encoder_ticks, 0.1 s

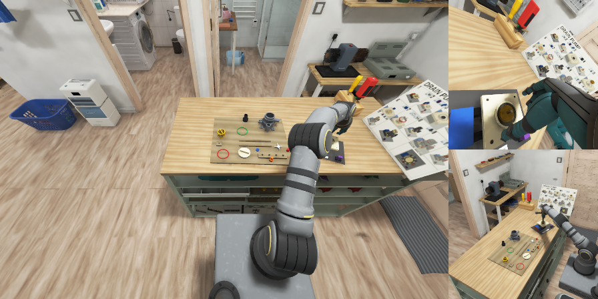R joints 10 54 -43 66 17 38 32, 534 -380 110, 2 1 -100, 32 -95 -1, 51, tips 13 -3 105, 16 83 106, 4 40 80. Torso joints 594. Base. Head 0 53. Camera 14 158 678, 60 0 -80, 0 -100 0
2164,2664,1564,2801,2237,2484,2416,51,13,-3,105,16,83,106,4,40,80,594,0,0,2048,2047,2650

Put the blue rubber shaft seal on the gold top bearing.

2165,2664,1564,2801,2238,2484,2416,61,13,-10,103,13,89,104,5,38,65,594,0,0,2048,2049,2650
